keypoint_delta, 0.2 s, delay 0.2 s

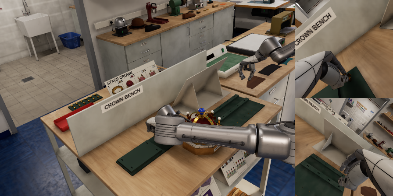R 500 696 1322, 0 100 -1, -67 0 75, 20, tips 16 33 134, 26 69 136, 7 69 135, -11 44 71. L -51 891 1118, -4 100 4, 67 6 -74, 0, tips 18 -45 132, 18 -58 134, 7 -47 71, -11 -45 63. Base. Camera 1797, -6 50 86, 99 11 0

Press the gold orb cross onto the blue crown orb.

R500500500497500503503500497t500499500i500500500m500500500r500500500 L521449496t504467481i506532480m500499496r499499497
